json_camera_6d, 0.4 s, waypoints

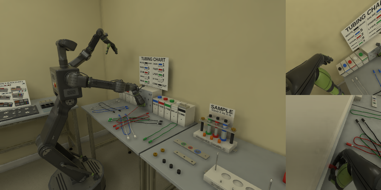R -6 110 1591, 7 65 76, 56 60 -57, 1, tips 18 35 107, 18 57 109, 6 45 63, -10 43 56, -22 42 51. L -323 -435 1619, 1 96 28, -78 18 -60, 96, tips 15 12 123, 21 -106 124, 4 -106 125, -13 -107 122, -28 -104 102. Base. Camera 1445, -1 -96 -28
{"right": {"position": [-0.006, 0.110, 1.591], "rotation": [0.824, -0.468, 0.319, 0.562, 0.604, -0.565], "gripper": 0.001, "thumb": [0.018, 0.035, 0.107], "index": [0.018, 0.057, 0.109], "middle": [0.006, 0.045, 0.063], "ring": [-0.010, 0.043, 0.056], "little": [-0.022, 0.042, 0.051]}, "left": {"position": [-0.323, -0.435, 1.619], "rotation": [0.623, 0.216, -0.752, -0.782, 0.183, -0.596], "gripper": 0.096, "thumb": [0.015, 0.012, 0.123], "index": [0.021, -0.106, 0.124], "middle": [0.004, -0.106, 0.125], "ring": [-0.013, -0.107, 0.122], "little": [-0.028, -0.104, 0.102]}, "base": [0.000, 0.000, 0.000]}

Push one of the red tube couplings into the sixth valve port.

{"right": {"position": [-0.005, 0.108, 1.591], "rotation": [0.824, -0.468, 0.319, 0.562, 0.603, -0.567], "gripper": 0.000, "thumb": [0.019, 0.036, 0.106], "index": [0.019, 0.055, 0.108], "middle": [0.006, 0.045, 0.063], "ring": [-0.010, 0.044, 0.056], "little": [-0.022, 0.042, 0.051]}, "left": {"position": [-0.324, -0.435, 1.618], "rotation": [0.623, 0.216, -0.752, -0.782, 0.182, -0.596], "gripper": 0.096, "thumb": [0.015, 0.012, 0.123], "index": [0.021, -0.106, 0.124], "middle": [0.004, -0.106, 0.125], "ring": [-0.013, -0.107, 0.122], "little": [-0.028, -0.104, 0.102]}, "base": [0.000, 0.000, 0.000]}
